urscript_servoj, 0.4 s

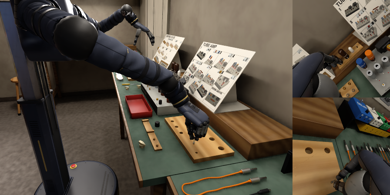R joints 76 54 -107 86 40 -53 89, 606 -380 72, 0 0 -100, 86 -50 0, 0, tips 16 36 125, 16 52 126, 6 44 67, -10 41 60, -21 40 55. L joints 33 74 -18 129 63 -84 43, 459 329 314, 0 0 -100, -100 0 0, 96, tips 15 12 123, 21 -106 124, 4 -106 125, -13 -107 122, -28 -104 102. Torso joints 790. Base. Camera 401 -915 450, 6 92 -38, 100 -6 0
servoj([1.3309, 0.9368, -1.8607, 1.4968, 0.6969, -0.9287, 1.5595]) # right
rq_move(255) # right
set_thumb([0.016, 0.036, 0.125]) # right
set_index([0.016, 0.052, 0.126]) # right
set_middle([0.006, 0.044, 0.067]) # right
set_ring([-0.010, 0.041, 0.060]) # right
set_little([-0.021, 0.040, 0.055]) # right
servoj([0.5725, 1.2836, -0.3096, 2.2575, 1.1045, -1.4703, 0.7453]) # left
rq_move(0) # left
set_thumb([0.015, 0.012, 0.123]) # left
set_index([0.021, -0.106, 0.124]) # left
set_middle([0.004, -0.106, 0.125]) # left
set_ring([-0.013, -0.107, 0.122]) # left
set_little([-0.028, -0.104, 0.102]) # left
set_torso([0.790])
set_base([0.000, 0.000, 0.0000])

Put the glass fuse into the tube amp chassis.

servoj([1.3378, 0.8477, -1.8316, 1.6839, 0.6449, -1.1643, 1.7213]) # right
set_thumb([0.016, 0.043, 0.123]) # right
set_index([0.016, 0.051, 0.125]) # right
set_middle([0.006, 0.044, 0.066]) # right
servoj([0.5747, 1.2826, -0.3101, 2.2579, 1.1048, -1.4727, 0.7456]) # left
set_base([0.000, 0.000, -0.0003])
